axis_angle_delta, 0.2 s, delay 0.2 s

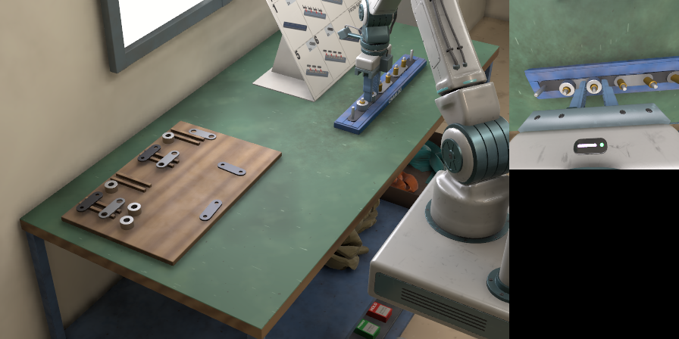R 446 -379 43, 0 0 -100, -1 -100 0, 28. Base. Camera -254 1257 1058, 44 -69 -58, -85 -53 -2

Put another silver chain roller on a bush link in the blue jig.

position: 0.0 0.0 0.0; gripper: 4.3
base: 0.0 0.0 0.0
